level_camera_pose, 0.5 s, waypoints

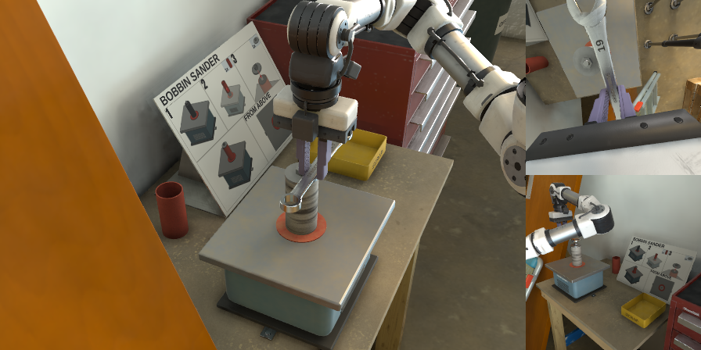R 61 551 729, 0 100 0, 89 0 -45, 19. Base. Camera 877, -2 61 79, 100 3 0
R515638432500600500589500455019 B500500500

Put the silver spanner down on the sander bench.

R548645471501600500591499458000
